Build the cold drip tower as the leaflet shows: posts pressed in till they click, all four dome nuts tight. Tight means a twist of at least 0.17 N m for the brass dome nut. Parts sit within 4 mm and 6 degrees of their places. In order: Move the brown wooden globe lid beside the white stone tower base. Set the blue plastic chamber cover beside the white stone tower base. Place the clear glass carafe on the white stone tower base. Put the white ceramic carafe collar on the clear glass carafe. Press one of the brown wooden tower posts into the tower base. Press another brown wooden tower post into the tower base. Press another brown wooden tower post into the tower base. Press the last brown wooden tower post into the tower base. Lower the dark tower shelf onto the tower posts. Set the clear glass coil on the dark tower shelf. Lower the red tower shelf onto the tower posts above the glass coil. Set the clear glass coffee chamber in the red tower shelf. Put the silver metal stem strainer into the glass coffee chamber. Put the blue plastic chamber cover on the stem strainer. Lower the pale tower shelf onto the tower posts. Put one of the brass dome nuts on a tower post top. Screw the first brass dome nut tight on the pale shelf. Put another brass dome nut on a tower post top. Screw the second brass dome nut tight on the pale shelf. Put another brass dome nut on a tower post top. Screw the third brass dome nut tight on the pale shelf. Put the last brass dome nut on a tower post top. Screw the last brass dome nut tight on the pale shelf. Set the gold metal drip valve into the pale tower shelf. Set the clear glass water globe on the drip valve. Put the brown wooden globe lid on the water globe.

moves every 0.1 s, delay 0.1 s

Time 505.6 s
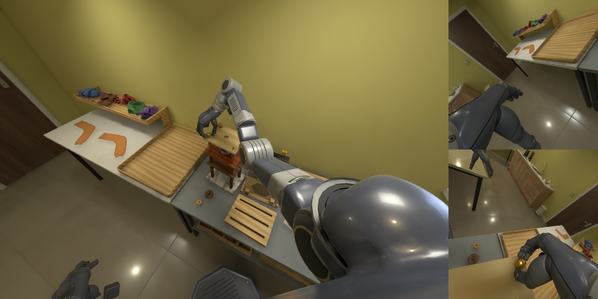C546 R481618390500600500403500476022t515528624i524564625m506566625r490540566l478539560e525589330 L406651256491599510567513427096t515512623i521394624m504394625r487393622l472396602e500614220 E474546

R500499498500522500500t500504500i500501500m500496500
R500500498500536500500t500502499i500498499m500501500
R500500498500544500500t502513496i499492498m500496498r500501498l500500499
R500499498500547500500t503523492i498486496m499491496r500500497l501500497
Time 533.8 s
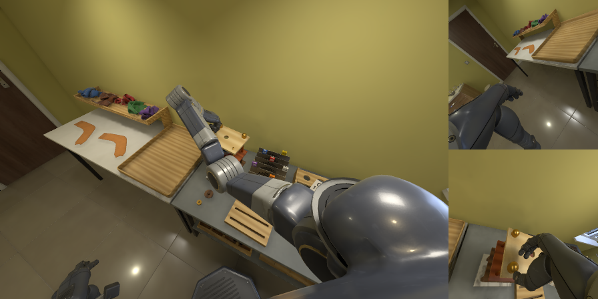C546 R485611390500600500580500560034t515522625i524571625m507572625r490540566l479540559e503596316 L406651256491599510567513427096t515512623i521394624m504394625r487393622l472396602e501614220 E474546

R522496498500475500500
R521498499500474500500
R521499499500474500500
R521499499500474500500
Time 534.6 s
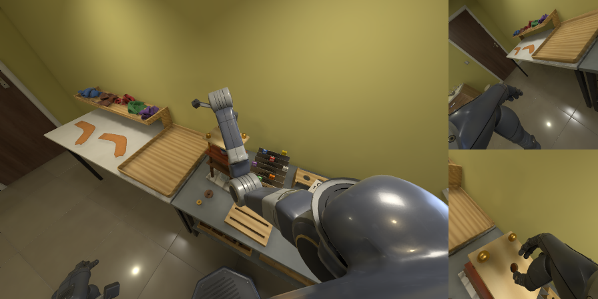C546 R503610390500600501513499599034t515522625i524571625m507572625r490540566l479540559e520613312 L405651257491599510567513427096t515512623i521394624m504394625r487393622l472396602e500614221 E474546

R521500499500473500500
R521499499500474500500
R521499499500474500500
R520500499500474500500
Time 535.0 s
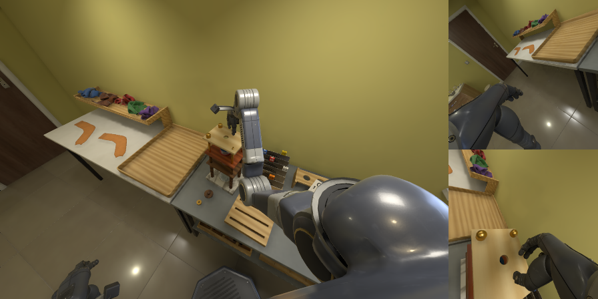C546 R512610390501600501472500596034t515522625i524571625m507572625r490540566l479540559e528614313 L405651257491599510567513427096t515512623i521394624m504394625r487393622l472396602e500614221 E474546

R520500499500474500500
R521499498500474500500
R521500498500474500500
R520500499500474500500
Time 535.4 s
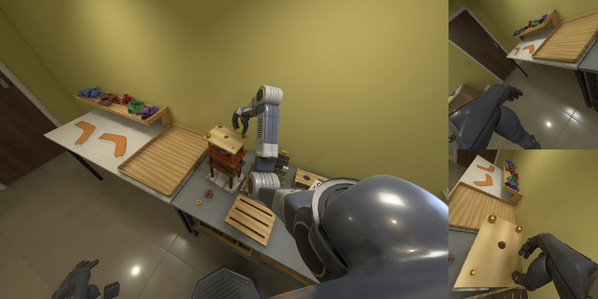C546 R521610390500600501437500577034t515522625i524571625m507572625r490540566l479540559e535612317 L405651257491599510567513427096t515512623i521394624m504394625r487393622l472396602e500614221 E474546

R513499499500483500500
R504498499500494500500
hold
R499499498500500500500
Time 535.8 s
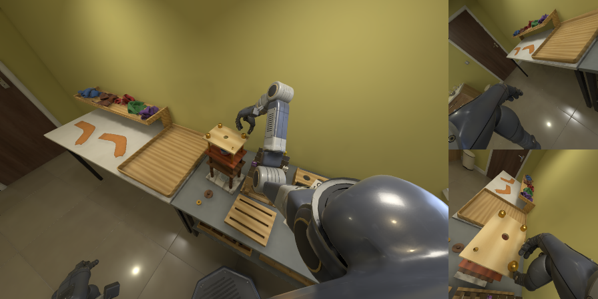C546 R524610391500600501425500567034t515522625i524571625m507572625r490540566l479540559e538610319 L405651256491599510567513427096t515512623i521394624m504394625r487393622l472396602e500614220 E474546

hold
hold
hold
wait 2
R499503498
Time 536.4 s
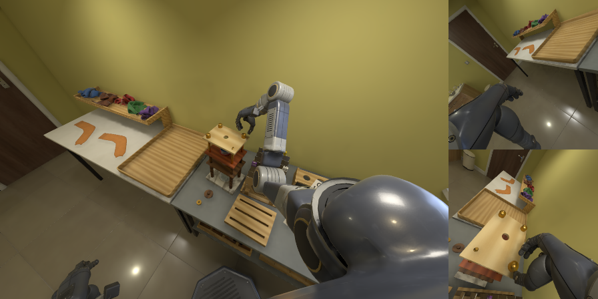C546 R525610390500600500425500567034t515522625i524571625m507572625r490540566l479540559e538610319 L405651256491599510567513427096t515512623i521394624m504394625r487393622l472396602e500614220 E474546

R499507498
R500510499
R500511499
R500510498
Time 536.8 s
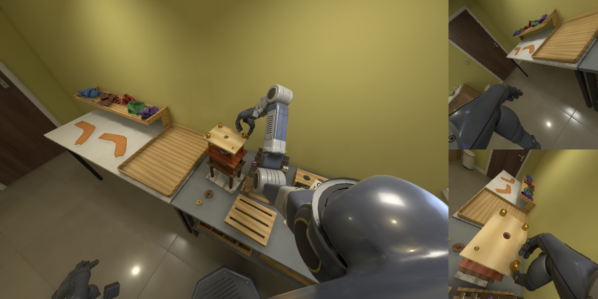C546 R525614391500600500425500567034t515522625i524571625m507572625r490540566l479540559e538612318 L405651257491599510567513427096t515512623i521394624m504394625r487393622l472396602e500614221 E474546

R500508498
R499506499
R499505499
hold
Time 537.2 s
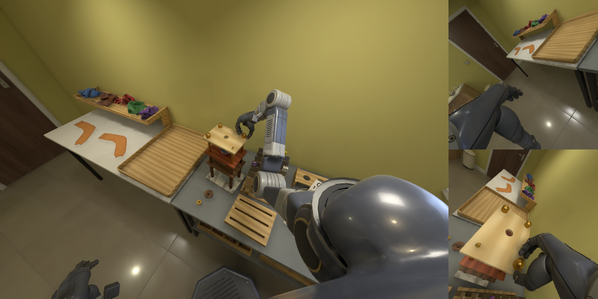C546 R524618391500600500425500567034t515522625i524571625m507572625r490540566l479540559e538613316 L405651257491599510567513427096t515512623i521394624m504394625r487393622l472396602e500614221 E474546

hold
hold
R500499498
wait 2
R500498498
hold
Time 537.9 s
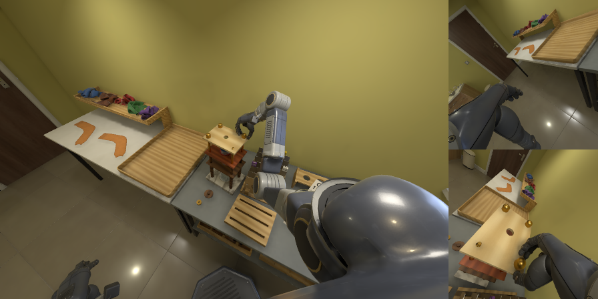C546 R525618390500600500425500567034t515522625i524571625m507572625r490540566l479540559e538614316 L405651257491599510567513427096t515512623i521394624m504394625r487393622l472396602e500614221 E474546

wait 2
Rt500505500i500495500m500495500
hold
R499499498500501500500t500505500i500495500m500495500
R499499498500502500500t499505500i500495500m500495500
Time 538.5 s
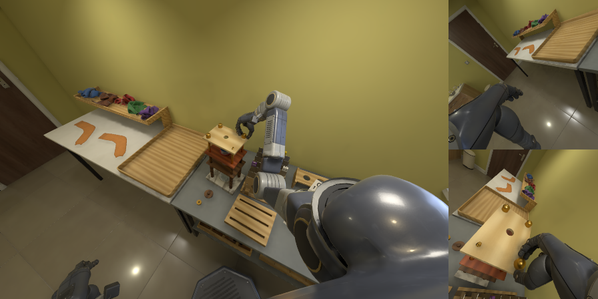C546 R525618390500600500426500567026t516526625i524567625m507567625r490540566l479540559e538614316 L405651257491599510567513427096t515512623i521394624m504394625r487393622l472396602e500614221 E474546

R499499499500502500500t499504500i500495500m500495500
R500499499500504500500t500502500i500494500m500495500
R500500499500511500500t500499500i500499500m500495500
R500500498500516500500t501508498i499496499m500498499
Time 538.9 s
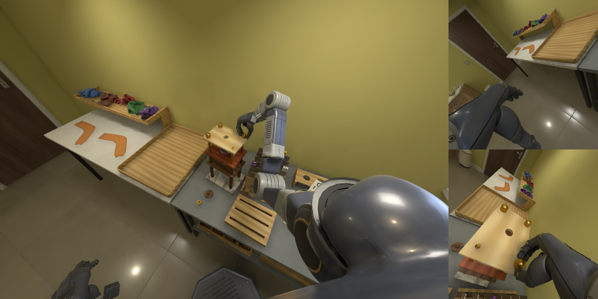C546 R525618390500600500430500571019t515528625i524562626m507562626r490540566l479540559e537615315 L405651257491599510567513427096t515512623i521394624m504394625r487393622l472396602e500614221 E474546

R500499498500511500500t502520494i498491497m499494497r500500498l500500498
R500499498500504500500t504531489i498486495m499488494r500500497
Rt504532487i498484494m499486493r500500497l500500497
Ri497483494m499485493r500500497
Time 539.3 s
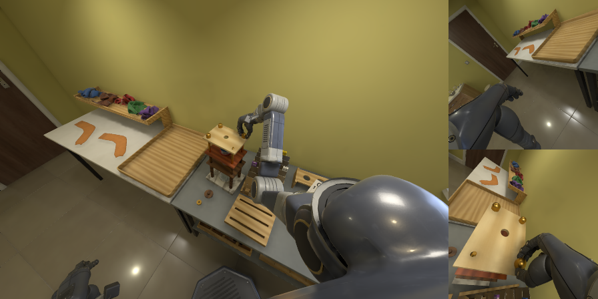C546 R525618390500600500440500580016t514531624i524561626m506562625r490540564l479540557e536616313 L405651257491599510567513427096t515512623i521394624m504394625r487393622l472396602e500614221 E474546

Rt503524492i497487496m499488495r500500497l501501498
Rt503522492i497488496m500489495r500500497l501501498
R500499499500507499500r500500497l500501498
R500499499500518500500l500500498
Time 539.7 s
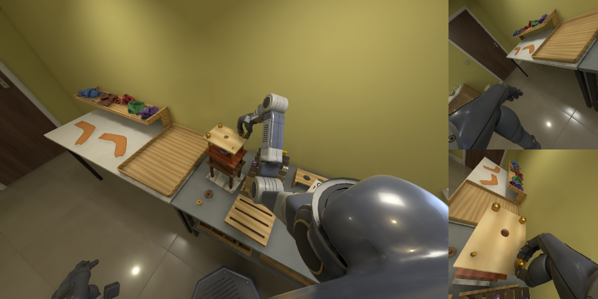C546 R525618390500600500441500581016t515531624i524561626m506562625r490540560l479541555e536616313 L405651257491599510567513427096t515512623i521394624m504394625r487393622l472396602e500614221 E474546

R500499499501519500500r500501497l500500498
R501498499501510500500t505524491m499488495l500501498
R501498499500503500500t507527490i498487495m499486494
Rt508530488i497486494m499484493r499501499l500501499
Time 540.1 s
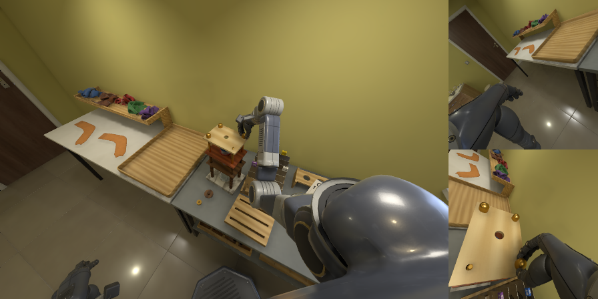C546 R525618390500600500459500591016t512531624i524560625m506563625r490541557l478541552e535618311 L405651257491599510567513427096t515512623i521394624m504394625r487393622l472396602e500614221 E474546

Rt508531487i497485494
R501498499500507500500t508531487r500501499l500500499
R501498499500519500500r500502499
R500498499500520500500
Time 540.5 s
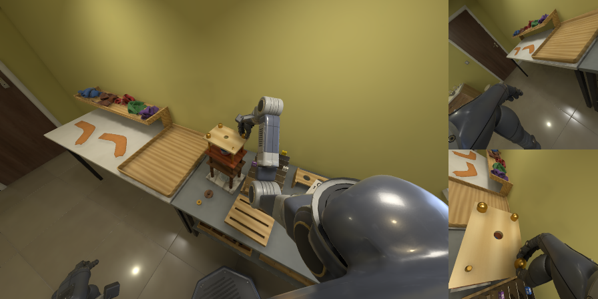C546 R525618390500600500467500594015t512532624i525560625m506562625r490542556l478542551e533619310 L405651256491599510567513427096t515512623i521394624m504394625r487393622l472396602e500614220 E474546

hold
R501498499500503499500t513531487m499484492
hold
hold
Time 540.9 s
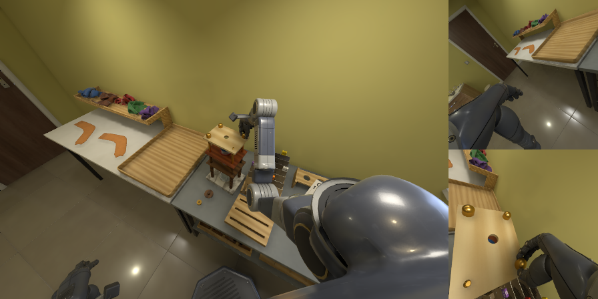C546 R525618390500600500480500598014t509532624i525559625m507562625r490543556l478542551e533619309 L406651256491599510567513427096t515512623i521394624m504394625r487393622l472396602e500614221 E474546

R501498499500495500500t507516495i498493497m499492496
R501498499500490500500t499500500i500499500m499500500
R501498499500493500500t499500500i500501500m500501500
Ri499500500
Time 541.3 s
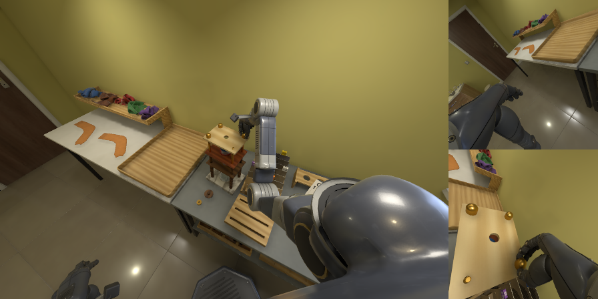C546 R525618390500600500471500596017t510530624i526560625m506563625r490543556l478542551e533619310 L405651257491599510567513427096t515512623i521394624m504394625r487393622l472396602e500614221 E474546

hold
Rm500499500
Rt500497499i500502499m500504500
Rt503491499i500511499m500511499r500498504l500498504
Rt505490499i500512499l500499503
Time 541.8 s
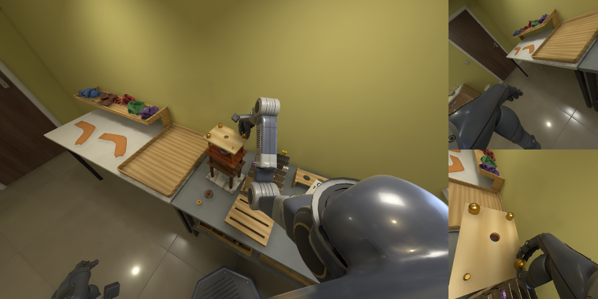C546 R525618390500600500471500596022t509528624i525563625m507566625r490543556l478542551e533618310 L405651257491599510567513427096t515512623i521394624m504394625r487393622l472396602e500614221 E474546

Rt505495500i498508500m500504500r500498507l501498506
Rt503500501i499502501r500500504l501500503
Ri499499501r500500504l500500503
R500496498m500499500l500500502
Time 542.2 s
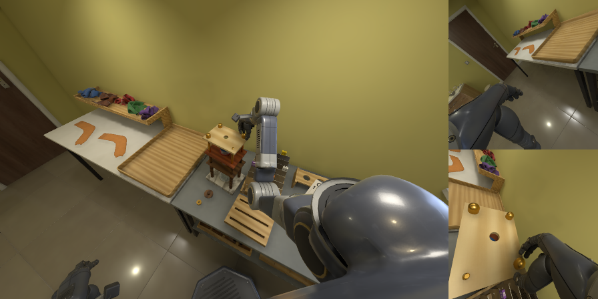C546 R525618390500600500471500596036t514521624i524573625m507572625r490541563l479540557e533618310 L405651257491599510567513427096t515512623i521394624m504394625r487393622l472396602e500614221 E474546

R505487499r500500502
R513481500r500500502
R530495502500502500500l501500501
R545515504500504500500r500499501
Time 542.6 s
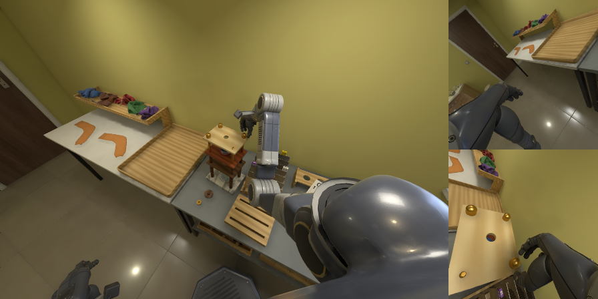C546 R529613391500600500471500596035t515522624i524572626m507572625r490541565l478540558e536616313 L405651257491599510567513427096t515512623i521394624m504394625r487393622l472396602e500614221 E474546

R552526505500505500500
R555530505500506500500
R554531505500506500500
R553530505501506500500
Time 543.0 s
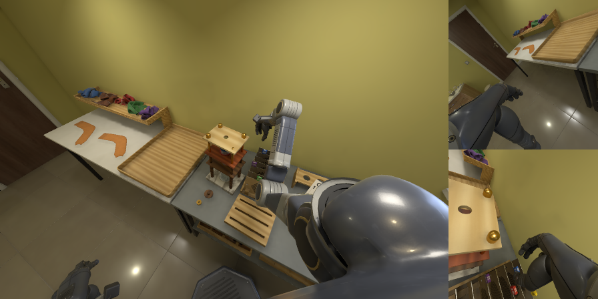C546 R552625394500600500479500598035t515522624i524572626m507572625r490540566l479540559e543619310 L405651257491599510567513427096t515512623i521394624m504394625r487393622l472396602e500614221 E474546

R550528505501506499500
R547526504500505499500
R540522503500505500500
R532517502501504500500
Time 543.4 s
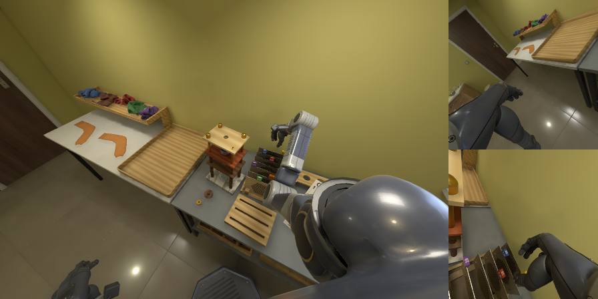C546 R574638396500600499487501599035t515522624i524572626m507572625r490540566l479540559e550619310 L405651257491599510567513427096t515512623i521394624m504394625r487393622l472396602e500614221 E474546

R517509501
R505501499
R499498498
hold
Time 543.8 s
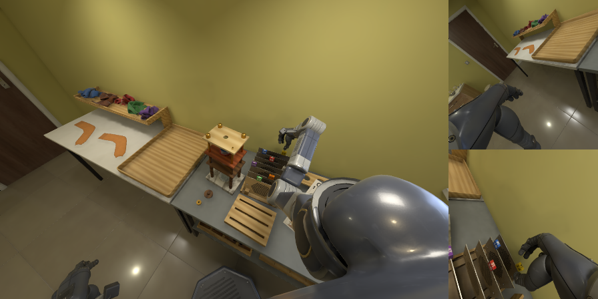C546 R581642397500600500490500599035t515522624i524572626m507572625r490540566l479540559e551619310 L405651257491599510567513427096t515512623i521394624m504394625r487393622l472396602e500614221 E474546

hold
hold
hold
R499499500
hold
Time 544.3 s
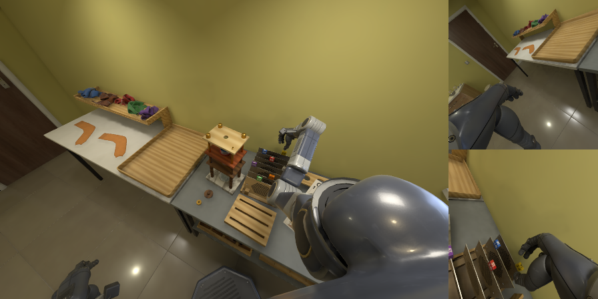C546 R581642397500600500490500599035t515522624i524572626m507572625r490540566l479540559e551619310 L405651257491599510567513427096t515512623i521394624m504394625r487393622l472396602e500614221 E474546

hold
hold
B499499500
B495496500
B489491500
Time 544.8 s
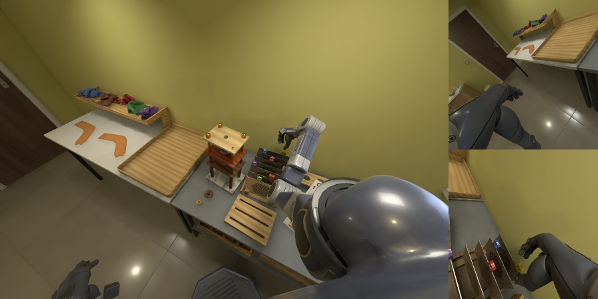C546 R581642397500600500490500599035t515522624i524572626m507572625r490540566l479540559e552619309 L405651256491599510567513427096t515512623i521394624m504394625r487393622l472396602e501614220 E474546

B483487500
B477482500
R503499497 B472478500
B467474500
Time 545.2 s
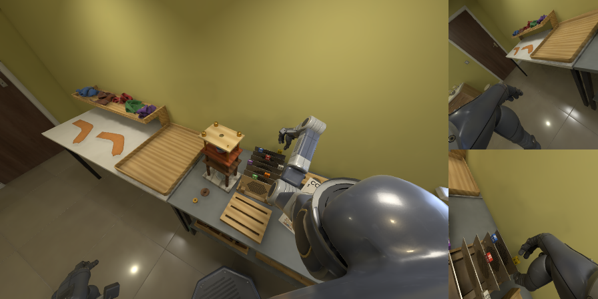C546 R581642397500600500490500599035t515522624i524572626m507572625r490540566l479540559e554619308 L406651256492599510567513427096t515512623i521394624m504394625r487393622l472396602e503614219 E474546

B463471500
B459468500
B456465500
B452462499
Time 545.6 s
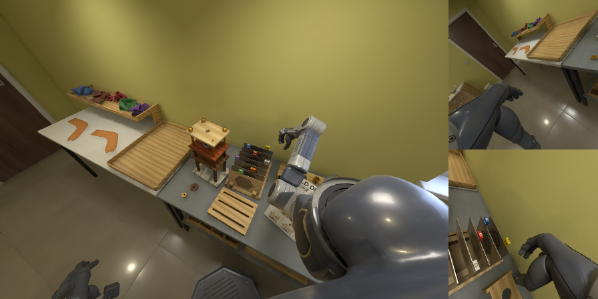C546 R581642397500600500490500599035t515522624i524572626m507572625r490540566l479540559e555619308 L406651256492599510567513427096t515512623i521394624m504394625r487393622l472396602e504614219 E474546

B449460499
B447459500
B446458500
B445457500
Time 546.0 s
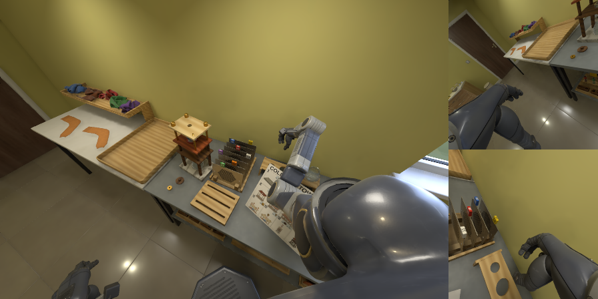C546 R581642397500600500490500599035t515522624i524572626m507572625r490540566l479540559e554619308 L405651256491599510567513427096t515512623i521394624m504394625r487393622l472396602e504614219 E474546

B445456500
B445457500
B446458500
B448459500
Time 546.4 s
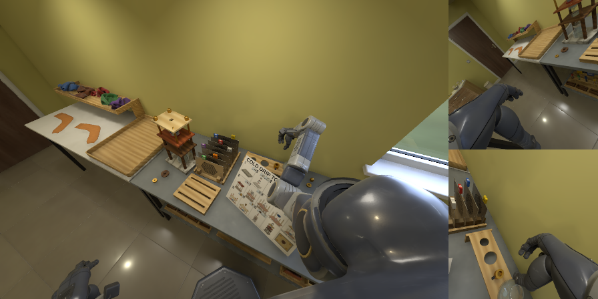C546 R581642397500600500490500599035t515522624i524572626m507572625r490540566l479540559e554619308 L405651257491599510567513427096t515512623i521394624m504394625r487393622l472396602e503614219 E474546

B450460500
B452462500
B456465500
B460468499
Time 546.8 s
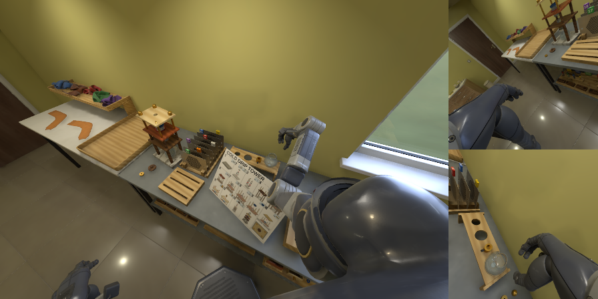C546 R580642398500600500490500599035t515522624i524572626m507572625r490540566l479540559e553619309 L405651257491599510567513427096t515512623i521394624m504394625r487393622l472396602e502615220 E474546

B464472499
B468475500
B473479500
B479483500
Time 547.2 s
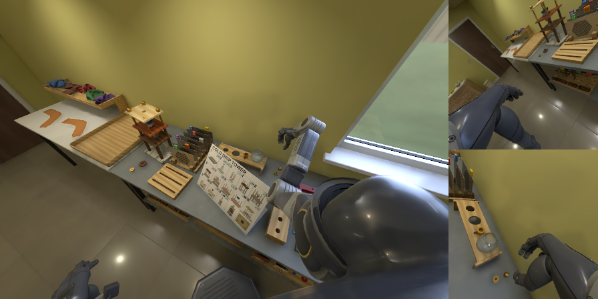C546 R580642398500600500490500599035t515522624i524572626m507572625r490540566l479540559e552619309 L405651257491599510567513427096t515512623i521394624m504394625r487393622l472396602e500615220 E474546

B484488500
B490492500
B495496500
hold
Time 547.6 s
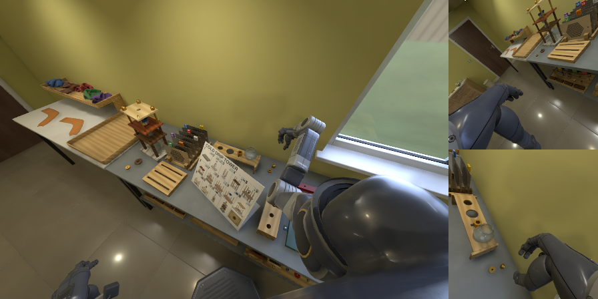C546 R580642398500600500490500599035t515522624i524572626m507572625r490540566l479540559e550619310 L405651257491599510567513427096t515512623i521394624m504394625r487393622l472396602e499615221 E474546

hold
hold
hold
hold
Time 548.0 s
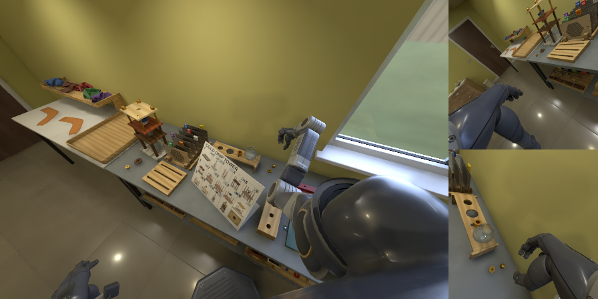C546 R581642397500600500490500599035t515522624i524572626m507572625r490540566l479540559e551619310 L405651257491599510567513427096t515512623i521394624m504394625r487393622l472396602e500614220 E474546

R500500498 L500501498
R499504499e500505500 L499505499e499506500
R498510499e500511501 L499511499e499512500
R499516499e500517501 L499517499e500518500
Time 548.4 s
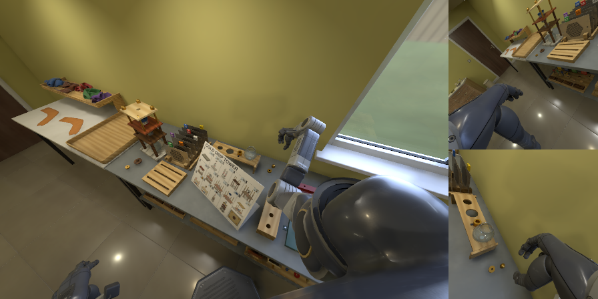C546 R581642398500600500490500599035t515522624i524572626m507572625r490540566l479540559e551620310 L405651257491599510567513427096t515512623i521394624m504394625r487393622l472396602e500615221 E474546

R500521499e500520500 L499522498e500520500
R500524498e500522499 L500526498e501520499
R500523498e500522499 L500524499e501520499
R500520499e500520500 L500521499e500520500
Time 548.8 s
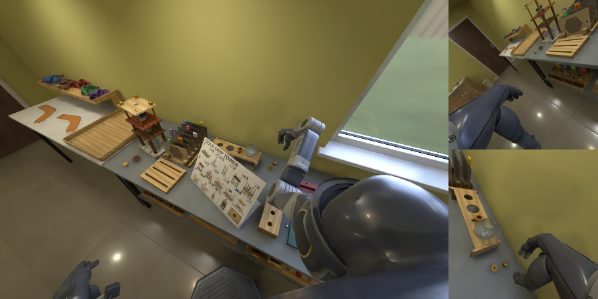C546 R581643397500600500490500599035t515522624i524572626m507572625r490540566l479540559e551620309 L405653256491599510567513427096t515512623i521394624m504394625r487393622l472396602e500615220 E474546

R499519499e500519500 L499520498e500520500
R499517499e500519501 L499519498e500520500
R499517498e500519501 L500518499e500520500
R500519498e500520500 L500520499e500520500
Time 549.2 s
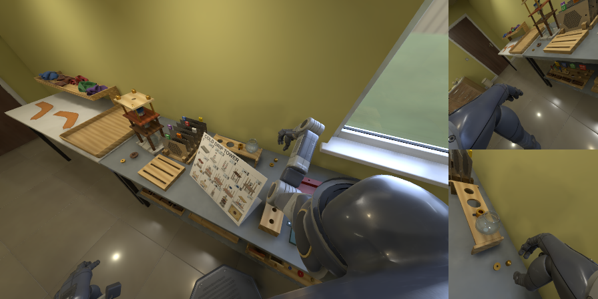C546 R581643398500600500490500599035t515522624i524572626m507572625r490540566l479540559e551620309 L405653257491599510567513427096t515512623i521394624m504394625r487393622l472396602e500615220 E474546

R500519499e500520500 L500520499e500520500
R499518499e500520501 L500519499e500520500
R499518499e500520501 L500520499e500520500
R500519498e500520500 L499520498e500521500
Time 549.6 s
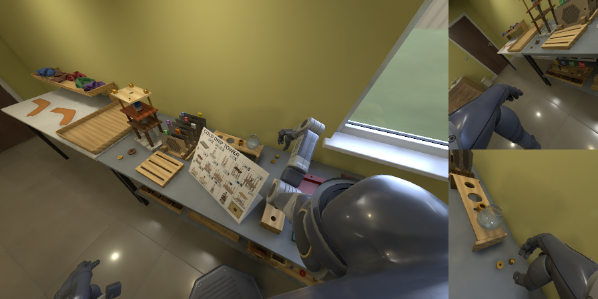C546 R581643398500600500490500599035t515522624i524572626m507572625r490540566l479540559e551620309 L405653257491599510567513427096t515512623i521394624m504394625r487393622l472396602e500615220 E474546

R500517498e500519501 L499518498e499521501
R500512499e501518502 L499513499e499521501
R499505499e501510502 L500506499e499513501
hold
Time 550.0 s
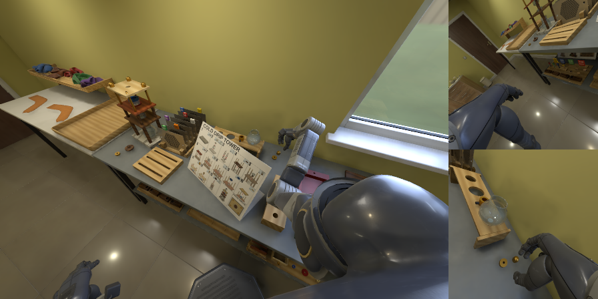C546 R581642398500600500490500599035t515522624i524572626m507572625r490540566l479540559e551619310 L405651257491599510567513427096t515512623i521394624m504394625r487393622l472396602e500615221 E474546

hold
hold
hold
R500501501500499499500t500499500m500501500
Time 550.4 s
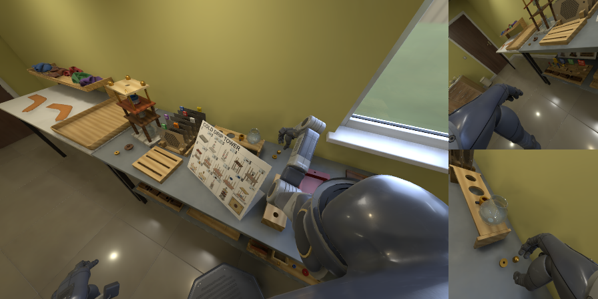C546 R581641397500600500490500599035t515522624i524572626m507572625r490540566l479540559e551619310 L405651257491599510567513427096t515512623i521394624m504394625r487393622l472396602e500614221 E474546

R503506509501494497500t500498500i500502500m500502500
R506511518502489495500
R509516526502485493500i500501500
R510520530502483491500
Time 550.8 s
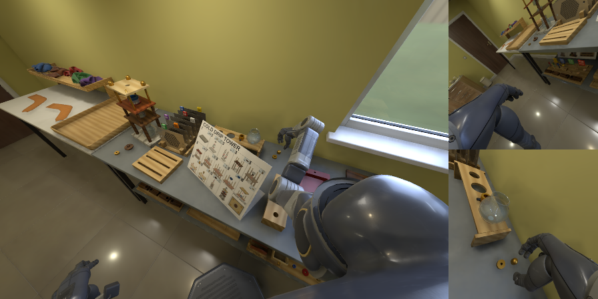C546 R583645404505600502478499598038t515520624i524573626m507574625r490540566l479540559e555614314 L405651257491599510567513427096t515512623i521394624m504394625r487393622l472396602e500614221 E474546

R509522527502486493500
R507523520502491496500
R504521510502496498500
R501517503
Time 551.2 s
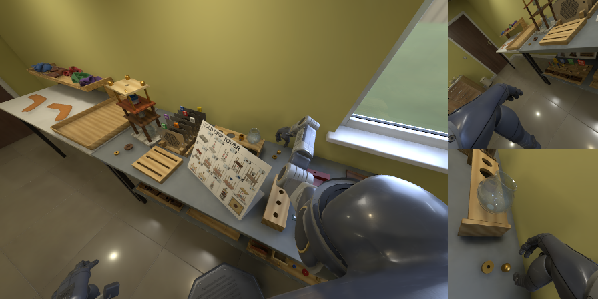C546 R587656414513599505461501592038t515520624i524573626m507574625r490540566l479540559e560606320 L405651256491599510567513427096t515512623i521394624m504394625r487393622l472396602e500614220 E474546

R499509500
hold
hold
R500499498
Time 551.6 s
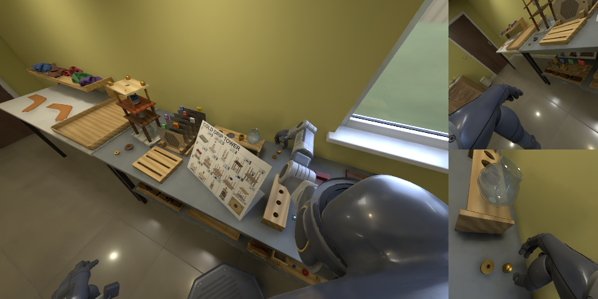C546 R587660415514599506461500592038t515520624i524573626m507574625r490540566l479540559e560606320 L405651257491599510567513427096t515512623i521394624m504394625r487393622l472396602e500614221 E474546

R500500498
R501503498
R502507498
R502513498
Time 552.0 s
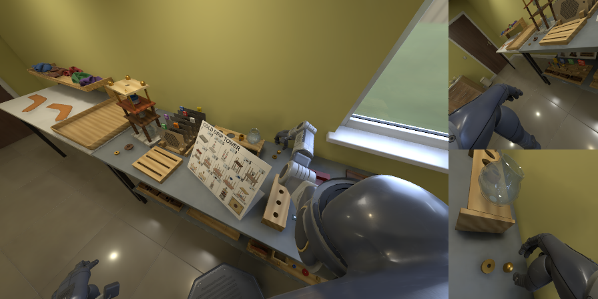C546 R587662415513599506461500592038t515520624i524573626m507574625r490540566l479540559e561606320 L405651257491599510567513427096t515512623i521394624m504394625r487393622l472396602e500614221 E474546

R500519499
R500519499
R500515499
R499511499
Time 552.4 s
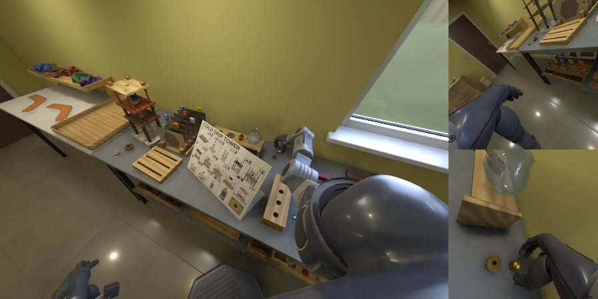C546 R588670415513599506461500592038t515520624i524573626m507574625r490540566l479540559e562604321 L405651257491599510567513427096t515512623i521394624m504394625r487393622l472396602e500614221 E474546

R499508498
R500505498
R500503499
hold
